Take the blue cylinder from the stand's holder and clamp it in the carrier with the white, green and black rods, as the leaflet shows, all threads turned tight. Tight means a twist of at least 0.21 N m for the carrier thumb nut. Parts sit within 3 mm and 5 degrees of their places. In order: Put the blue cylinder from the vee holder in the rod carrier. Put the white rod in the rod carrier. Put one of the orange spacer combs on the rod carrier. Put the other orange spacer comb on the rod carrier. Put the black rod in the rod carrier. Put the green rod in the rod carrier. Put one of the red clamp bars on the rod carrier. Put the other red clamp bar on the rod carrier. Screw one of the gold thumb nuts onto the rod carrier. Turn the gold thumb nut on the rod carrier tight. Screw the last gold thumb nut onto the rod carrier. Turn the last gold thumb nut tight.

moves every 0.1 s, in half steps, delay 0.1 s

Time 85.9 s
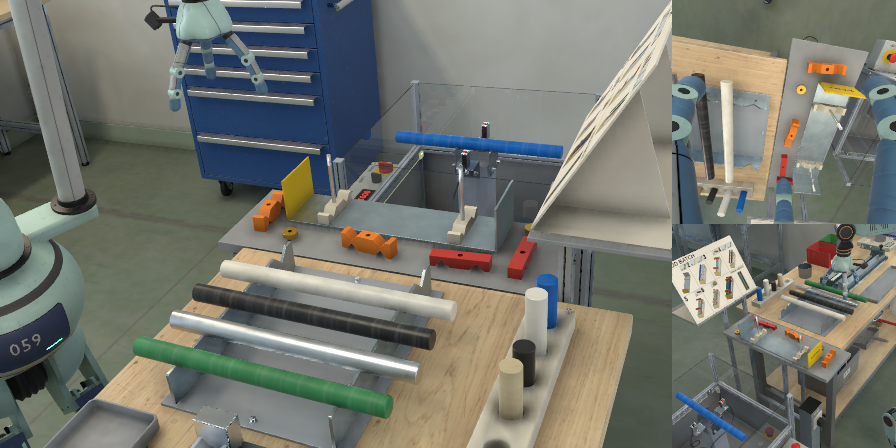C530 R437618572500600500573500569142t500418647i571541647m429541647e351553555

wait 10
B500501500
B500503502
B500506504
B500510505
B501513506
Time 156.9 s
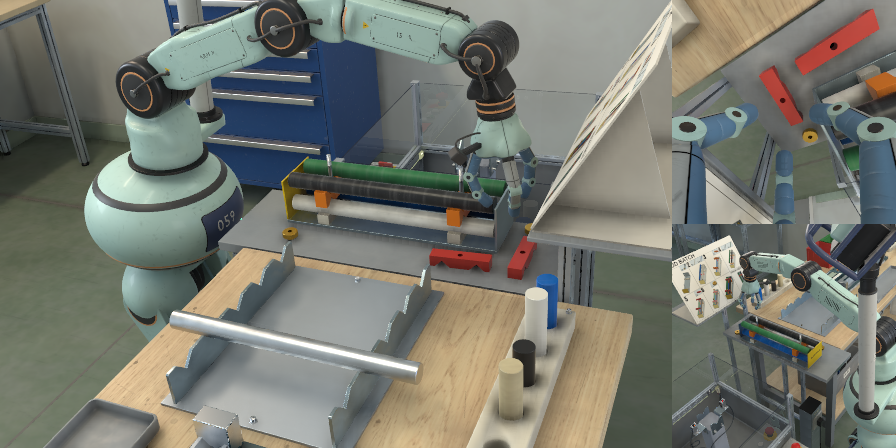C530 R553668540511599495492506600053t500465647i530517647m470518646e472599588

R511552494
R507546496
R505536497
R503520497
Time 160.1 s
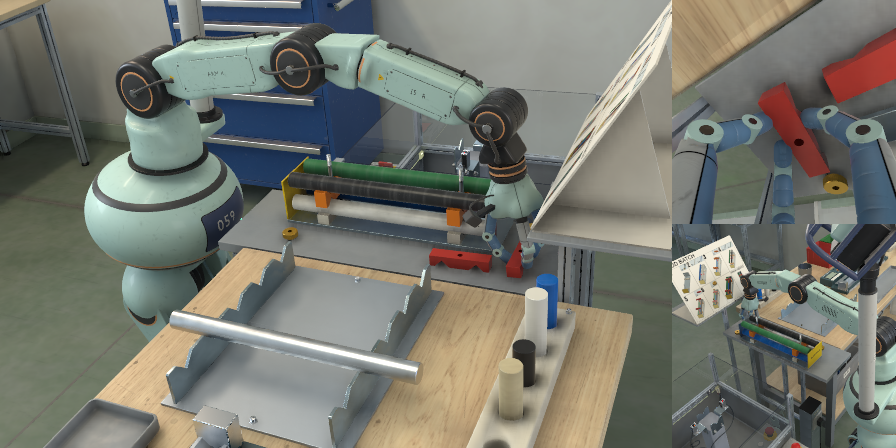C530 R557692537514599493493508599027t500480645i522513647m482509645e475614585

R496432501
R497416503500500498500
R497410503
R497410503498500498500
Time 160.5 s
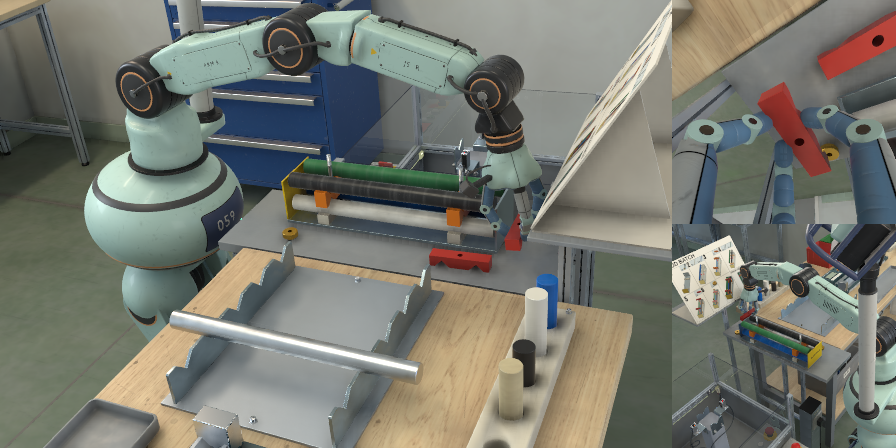C530 R557677537516598493493509599027t500480645i522512647m483509645e473605586

R497418503
R493424506500500498500
R484444522500500500500i488491494m506502498
R470458541500500502500
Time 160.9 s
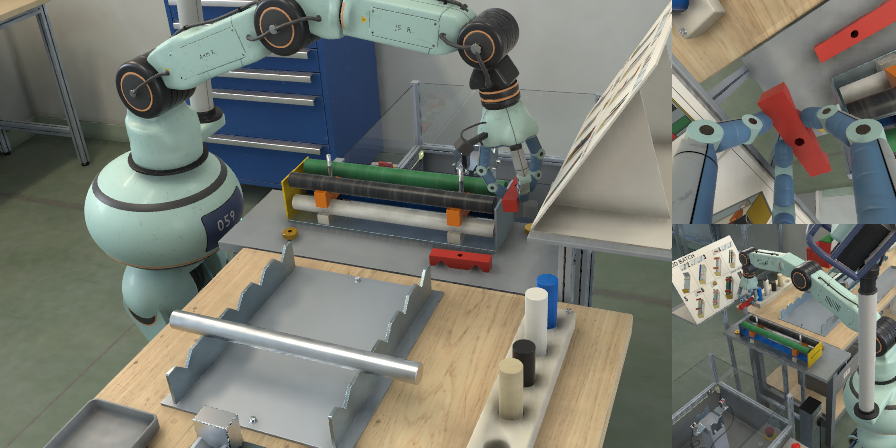C530 R556660538517598491493510599027t500480645i522512647m483510645e471597588

R451474570504498507500i487493495m507496497
R439486587504498511500
R437498589504498511500
R442506582504498511500
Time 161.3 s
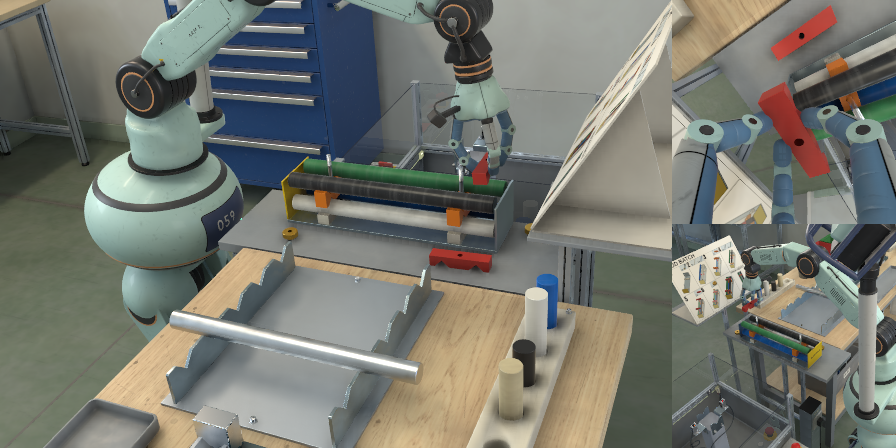C530 R545655554512599493492508599026t500481645i522513647m483507645e463577596

R457512558504498509500t500506498i488492495m507500498
R475516536504500507500
R489512517503500503500
hold
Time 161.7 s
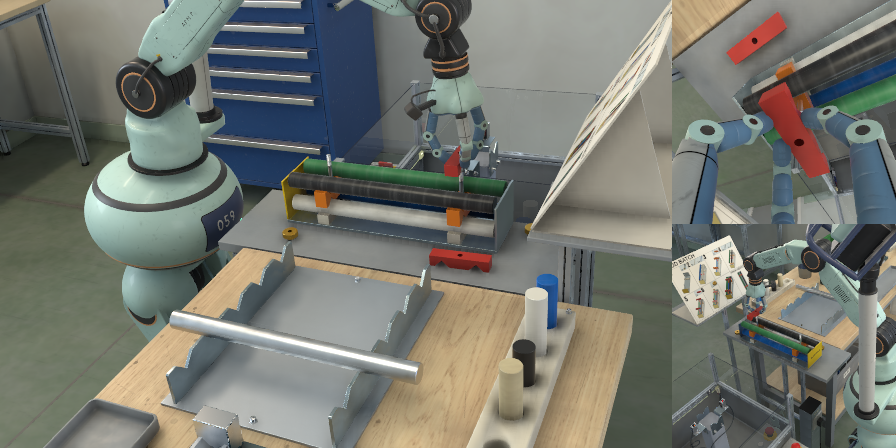C530 R536658565507600495491505599026t500481645i522513647m483507645e457568603

hold
hold
R500504500502500502500t500505498i489490494m507501497
R502508498503500505500
R502510498505500505500
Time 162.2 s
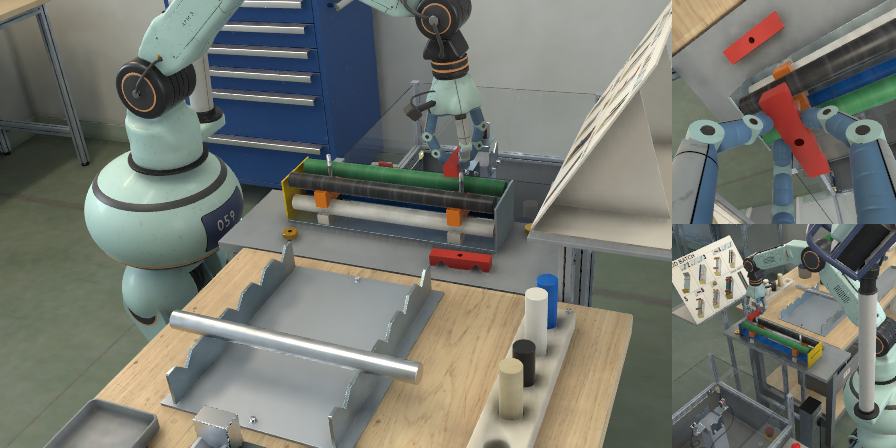C530 R536658565507600496490504599026t500481645i522513647m484508645e458568603

R504510499505500503500i487493495m505498498
R500510500
R500510500
R500510500
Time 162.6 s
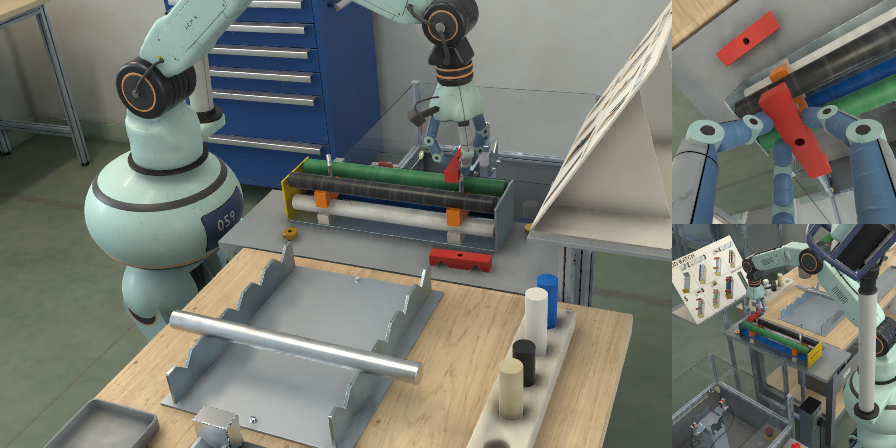C530 R537661565504600499490501600026t500481645i522513647m484507644e460571602

R500508500m507500498
R500504500
hold
hold
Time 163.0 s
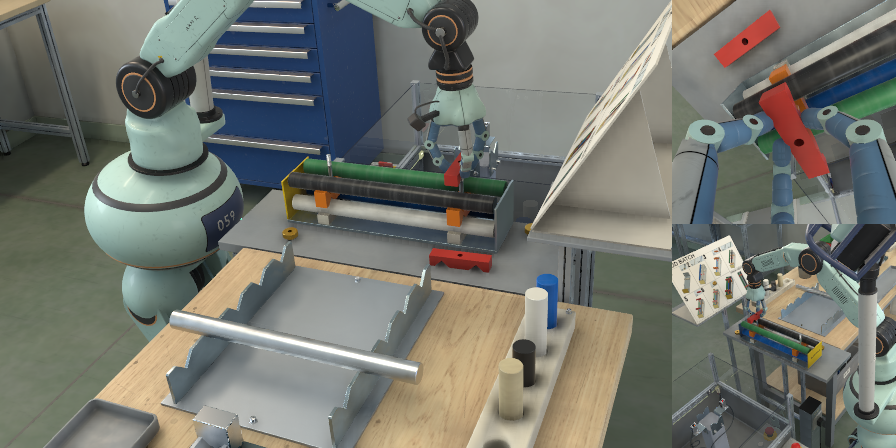C530 R537662565504600499490501600026t500481645i522513647m484507645e460571602

R500514500498500500500i489491495m507500497
R500530500
R500532502
R500526502500498500500
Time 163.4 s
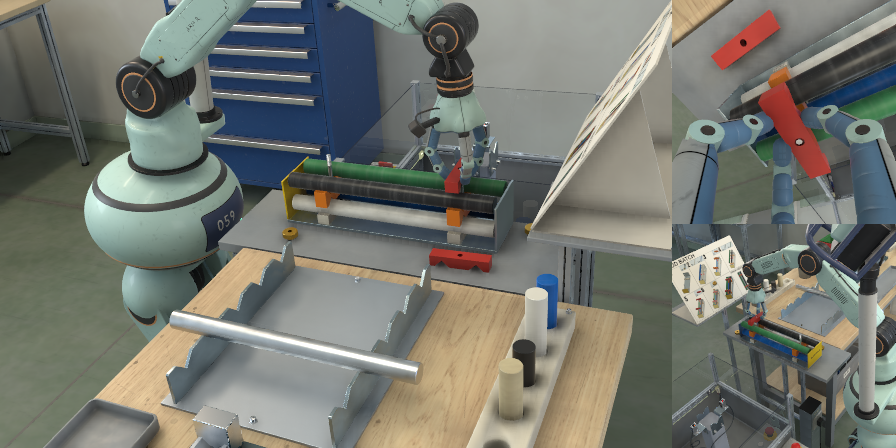C530 R537666565503600498490502599025t500481645i522513647m484507644e461572601

R500520500
R500516500t500503498i491494496m505500498
Rt500501500i497498499m502500500
R500502500t500499500i501500500m499501500
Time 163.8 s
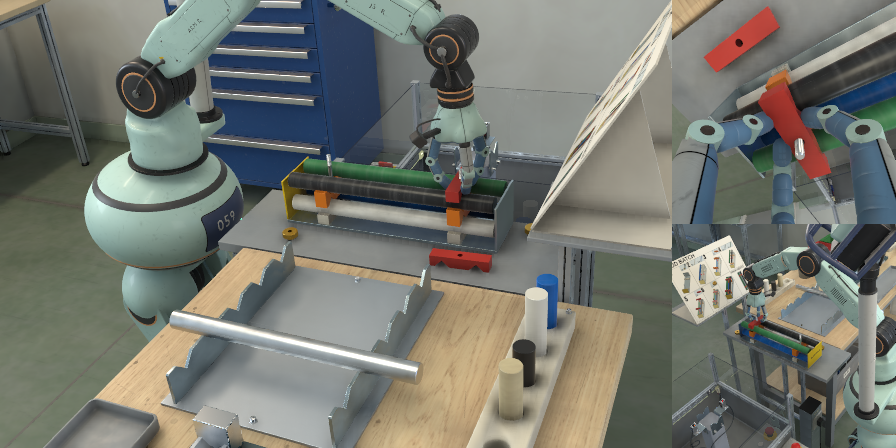C530 R537670565504600498489502599026t500481645i522513647m484507644e462574601

Rt500497500i503501500m497502500
Rt500495500i504502500m496503500
Rt500491500i504502499m493506501
Rt500492501i504502499m493506502
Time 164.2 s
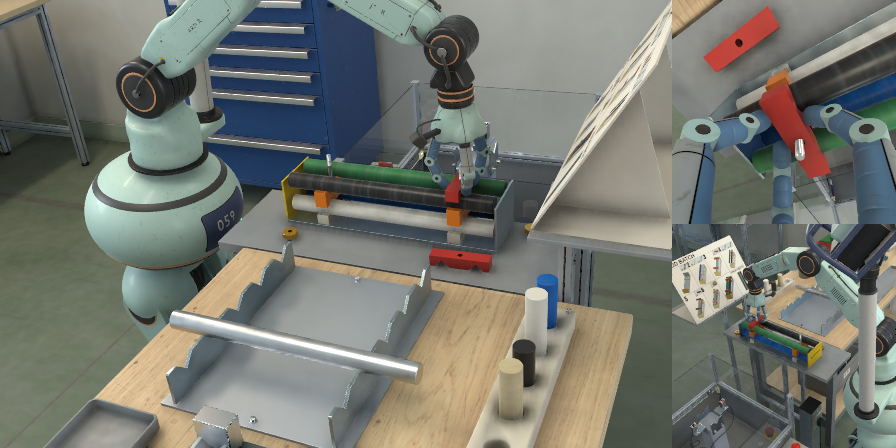C530 R537670565503600498489502599033t500477645i525514647m481509644e462574601

Rt500495501
Ri499500500
hold
Ri497499500
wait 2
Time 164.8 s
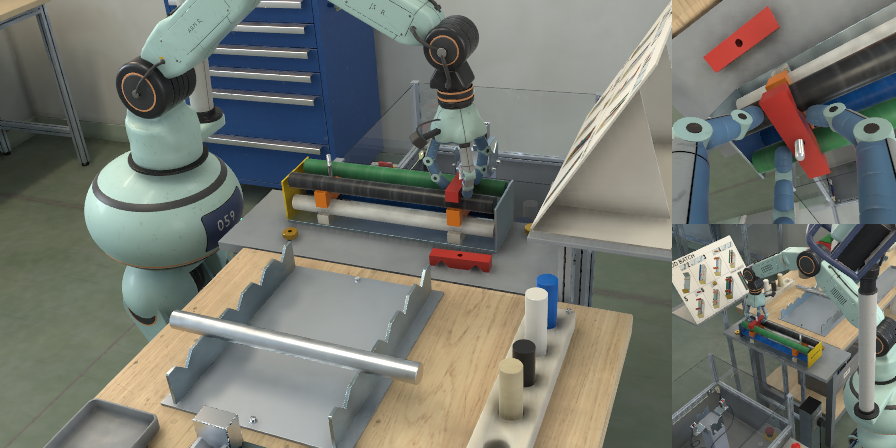C530 R537670565504600498489502599043t500470646i526515646m475514646e462574601

R500480500
R500460498500502500500
R498456490500506500500
R495466478502514502500t500495500i504502500m496503500
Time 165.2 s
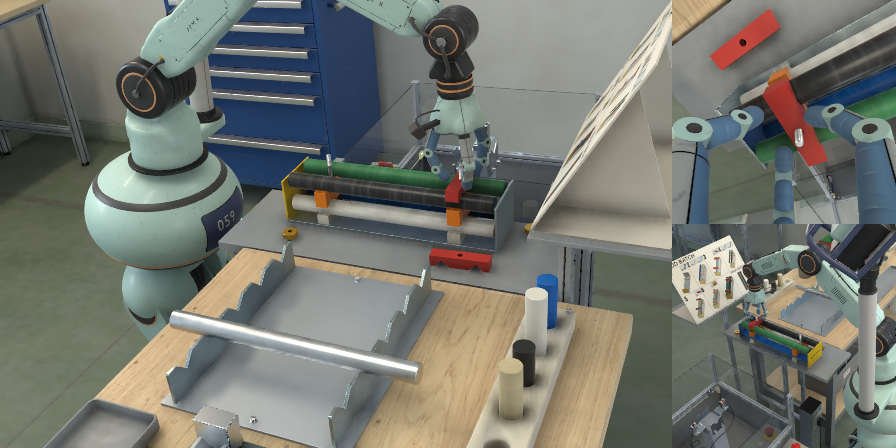C530 R537665565504600498490502600043t500470646i525515646m475514646e461572601

R490480451509532502500
R484492426511548502500
R482508416511552502500
R484522424511548504500
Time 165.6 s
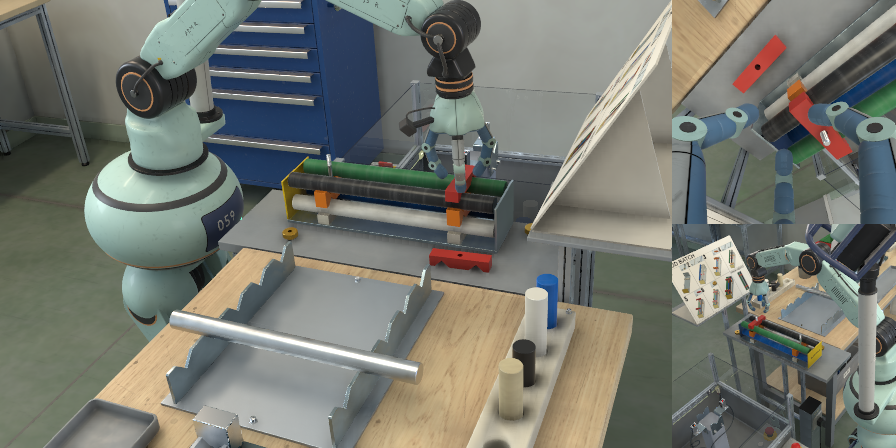C530 R534661553502600503517497599052t500466646i529517646m471517646e460575596

R489542449507532503500
R497558478502514500500i501500500m499501500
R499564494502504500500
R500560500
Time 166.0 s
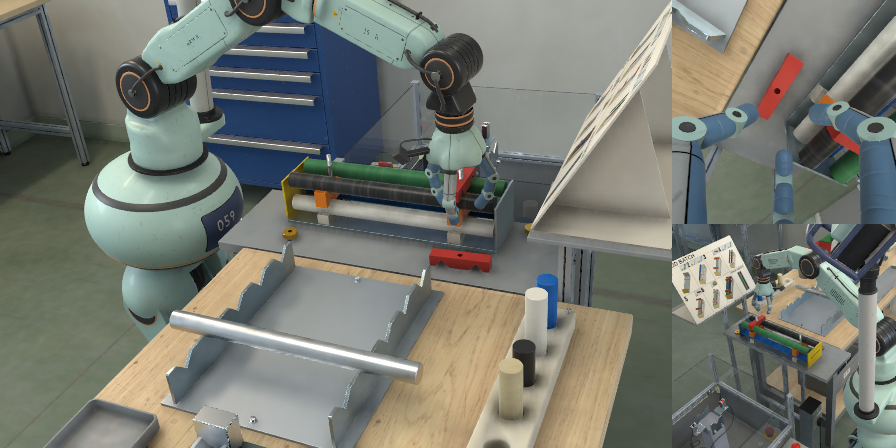C530 R532671544502600507536493593053t500466646i530517646m470517646e462583588

R500552500
R500542500502500498500
R500524500
hold
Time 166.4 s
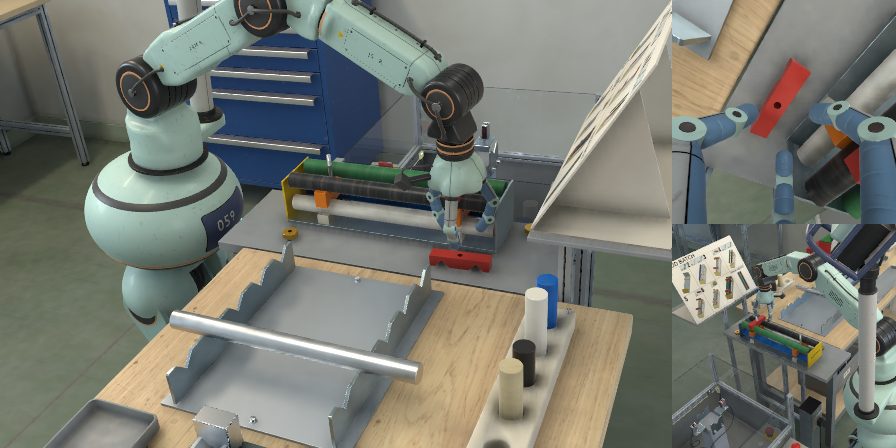C530 R532682544503600509536491593053t500466646i530517646m470518646e464588586

hold
R500514500t500499500i500501500
R500530500498502500500
R500536500
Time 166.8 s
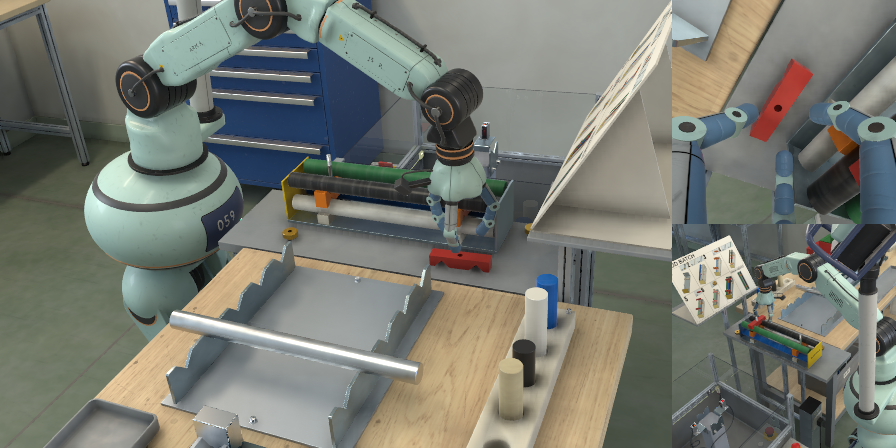C530 R532684544503600508536491593054t500465646i530517646m470518646e465588585

R500536500500500500500
R500534500502500500500
R500530500
R500518500
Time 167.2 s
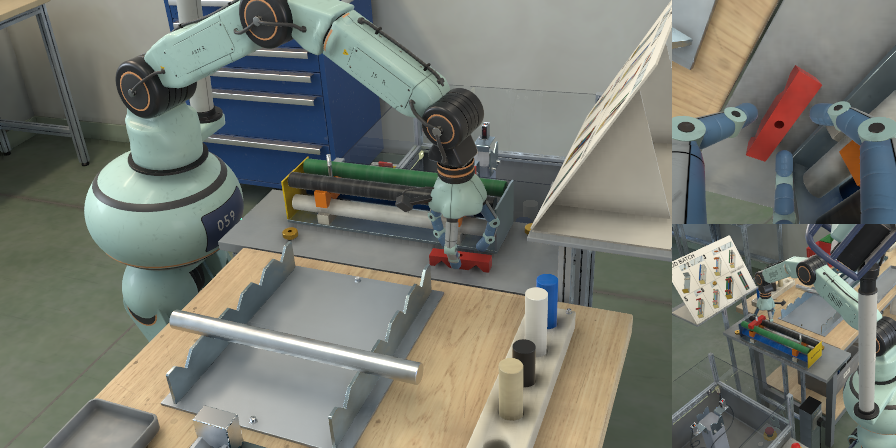C530 R532692544503600509537491592054t500465646i530518646m470518646e466592584

hold
hold
Rt500505500i496497500m504497500
Rt500511500i490494500m510494500
Rt500511500i490494500
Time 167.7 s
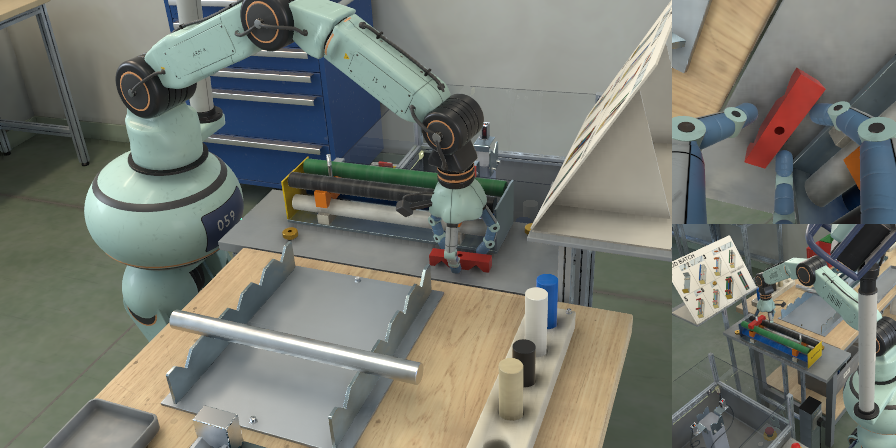C530 R532693544503600509537491592053t500466646i529517646m471517646e466593584

Rt500512500i490494500m510494500
Rt500511500i491494500m510494500
Rt500502498i497498498m502498498
Rt500504497i494495496m505496496
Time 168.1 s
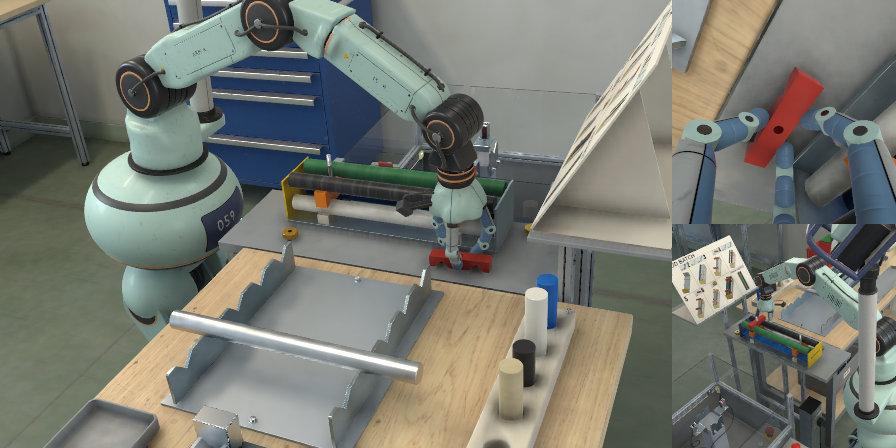C530 R532693544503600509537491592031t500476648i520513648m480513647e466593584

Rt500507495i492493494m507494494
Ri494495496m506495496
Rt500510496i492494496m507494497
Ri494494498
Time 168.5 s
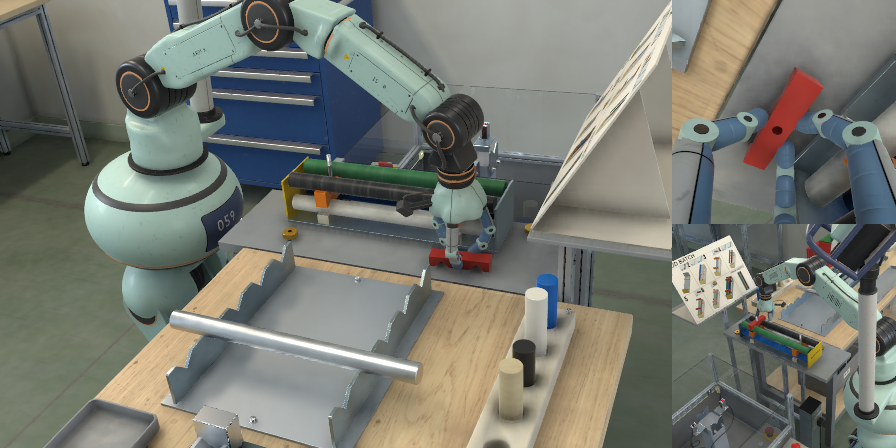C530 R532693544503600509537491592027t500475646i516511645m484511644e466593584

Rt500510497i495494498
hold
R500496500
R500478500
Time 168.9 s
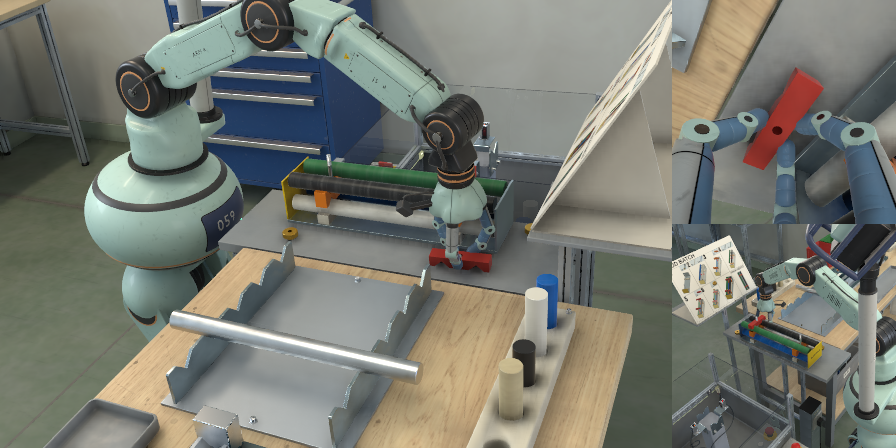C530 R532693544503600509537491592025t500476647i515511645m485511644e466593584

R500454502i496493497m504494498
R498428502
R497414505500504500500
R485396515500514502500
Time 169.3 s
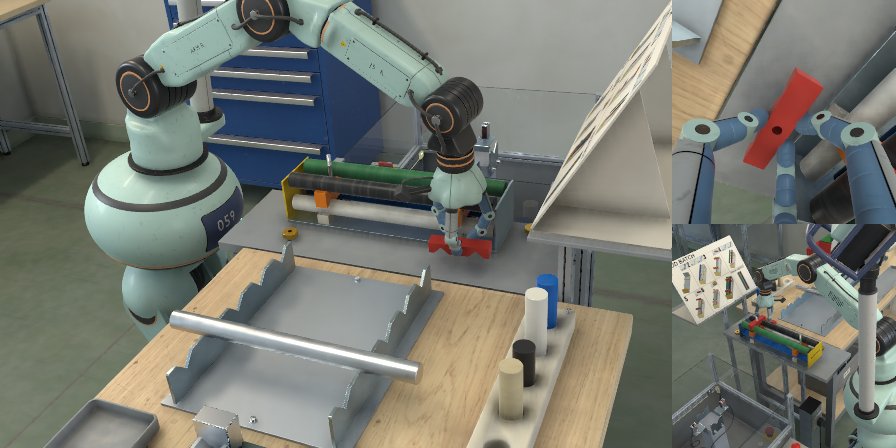C530 R532684544503600509537491592025t500476647i515511645m485511645e465589585

R470390531501526504500i497493498m503493498
R448400552499546506500
R429422572499562506500
R418454585499572506500
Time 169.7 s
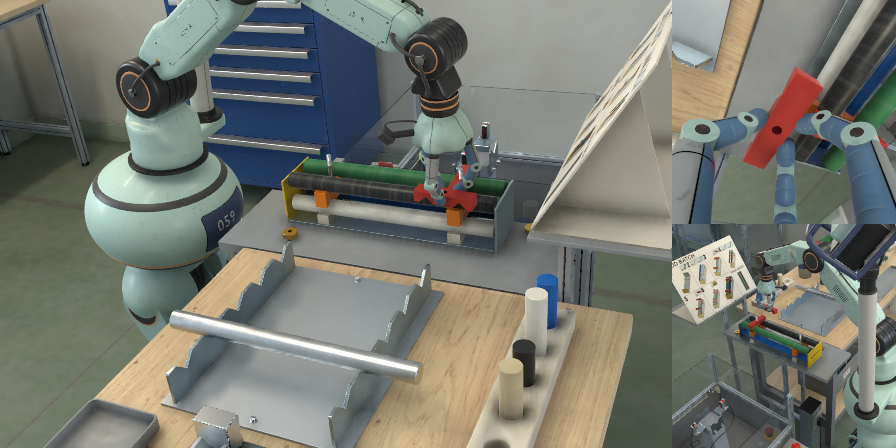C530 R526662550503600507555492583025t500475647i515511645m485511645e456572593

R411476592500580508500
R409490593500582508500
R409498593498582509500
R409502593497580507500
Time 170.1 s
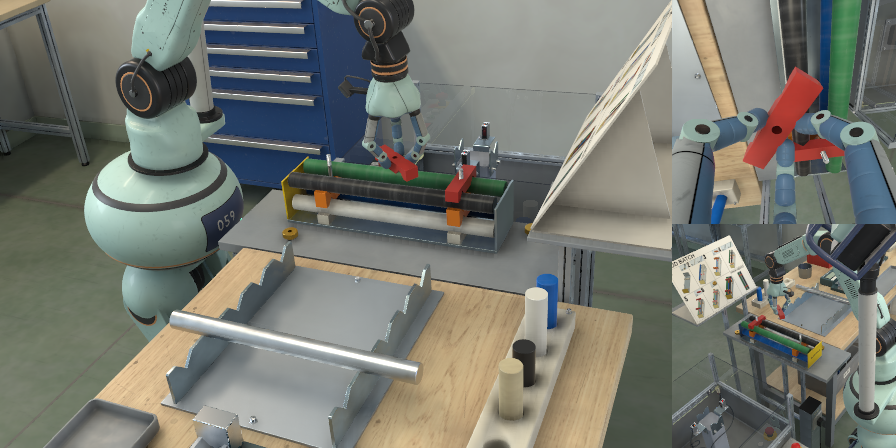C530 R507655569502600505592496540025t500475647i515511645m485511645e440553607

R410504595499580504500
R416504587499576504500t500511496i498493498m502493498
R424508577499568504500
R445514557499550504500
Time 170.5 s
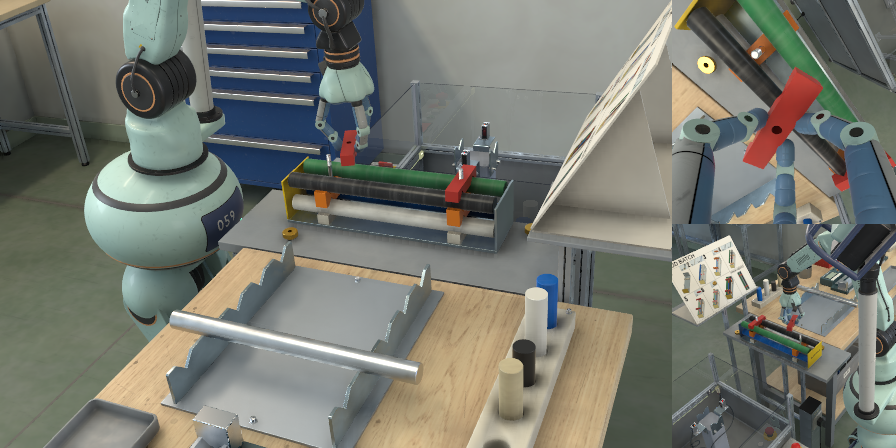C530 R488655588501600501598500483025t500475647i515511645m485511645e423544619

R465516536501532504500
R485510515500516502500
R495504505
Rt500510496i494495497m506495497
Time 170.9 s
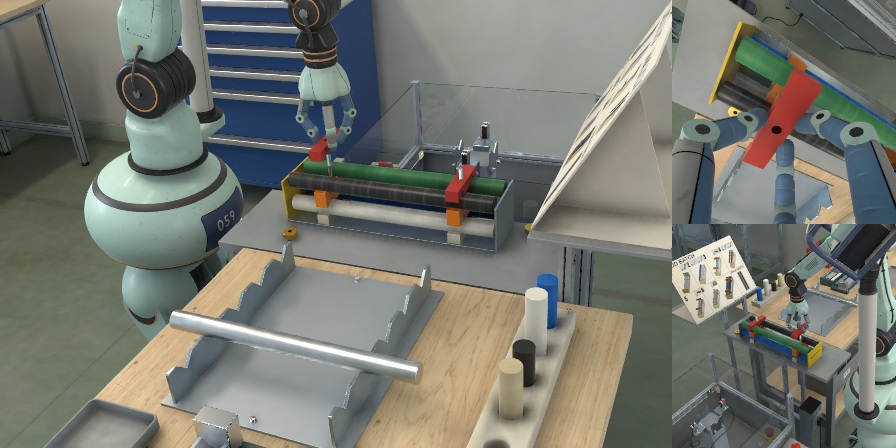C530 R480658597499600500590501457025t500475647i515510645m484510645e417542623

hold
hold
hold
R500502500
R502506498502502502500
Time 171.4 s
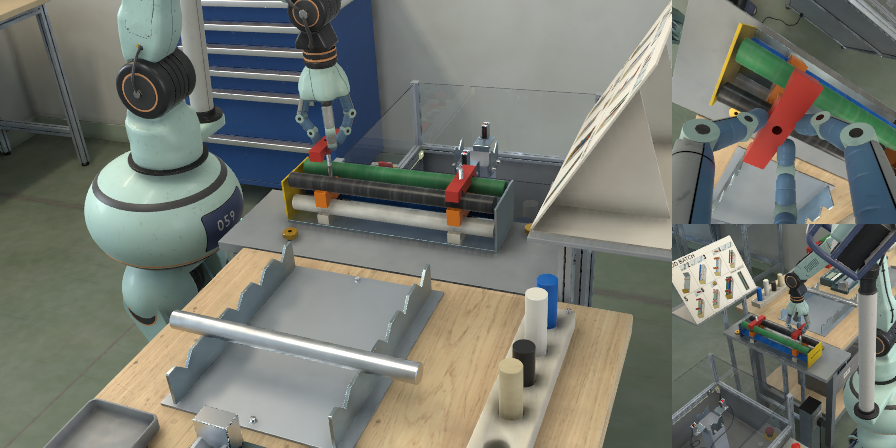C530 R480658597499600500590501457025t500476647i514511645m486511645e417542623

R502510498503502503500
R502512498
R502510500i496493497m504494497
R500510500
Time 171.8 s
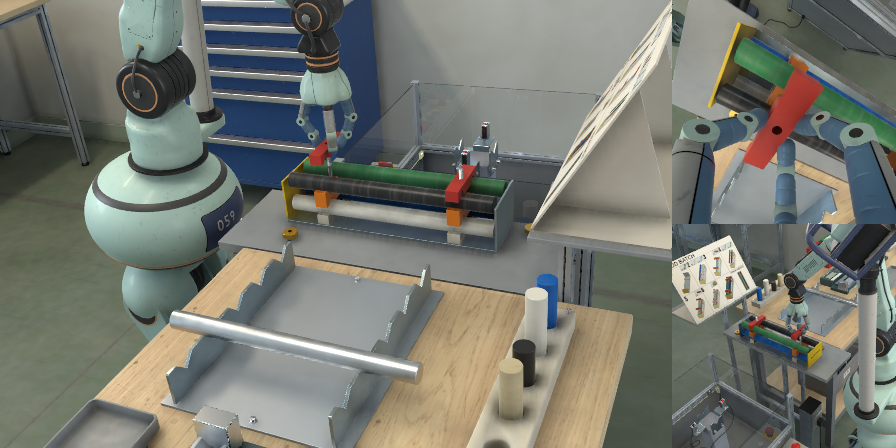C530 R480660597497600501590503456024t500476647i514511645m486511645e419542622

R500510500
R500506500
R500502500
hold
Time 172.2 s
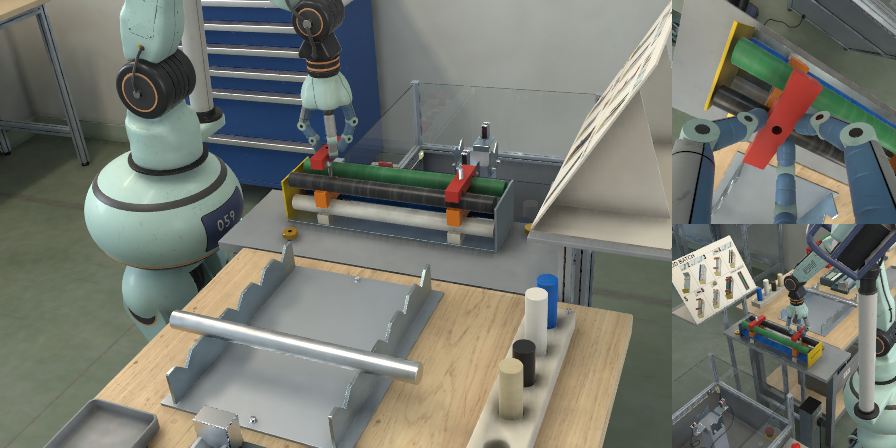C530 R480662596497600501590503456024t500475647i514511645m486511644e420543622

hold
R500516502m503493497
R498530502
R498532500
R500524500498500500500i495495497m505495497
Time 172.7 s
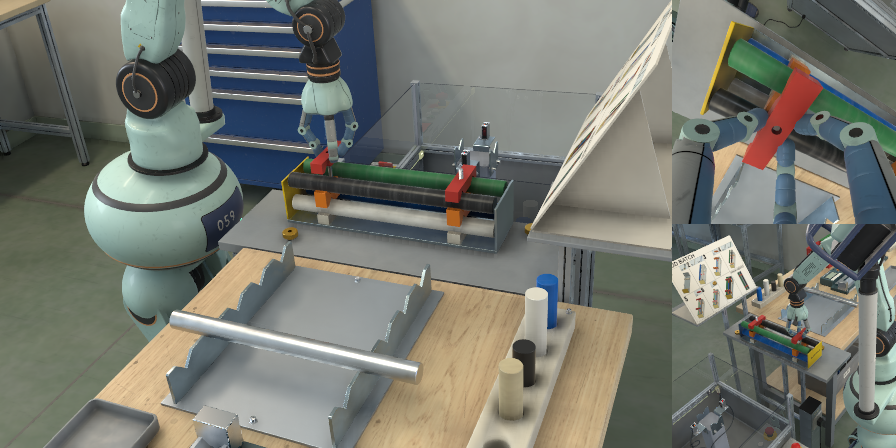C530 R480665597497600501590503456024t500475647i514511645m486510644e423543621

R500518500
R500514500t500508497i497496498m503497498
R500508500t500502499i499498499m501498499
Rt500499500i501500500m499500500
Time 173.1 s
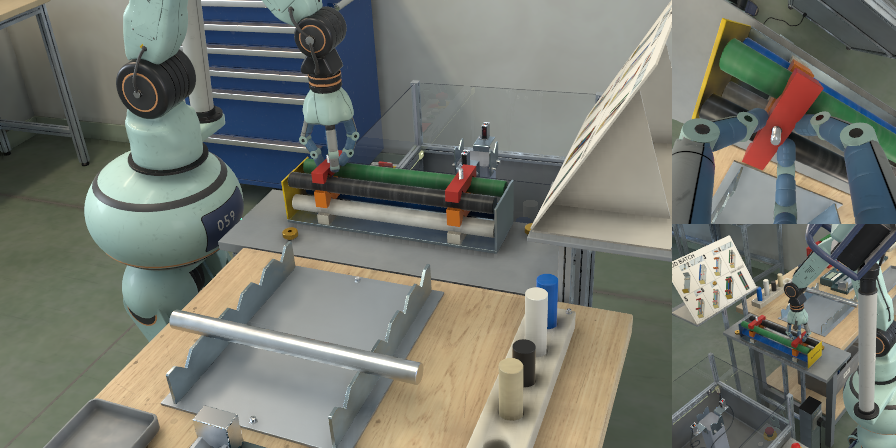C530 R480670597497600501590503456024t500475647i514511645m486511644e425544620

Rt500497500i503501500m497501500
Rt500495500i505502500m495502500
Rt500495499i510504501m491503501
Rt500498500i509503502m492502502
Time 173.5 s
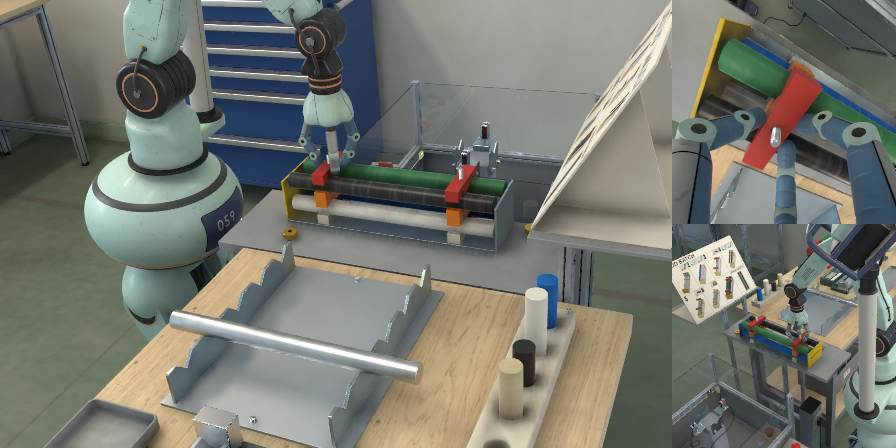C530 R480670597497600501590503456030t500472647i516512645m483512644e426545620

hold
Rt500501500m497501501
Rt500501500
Ri502500501
hold
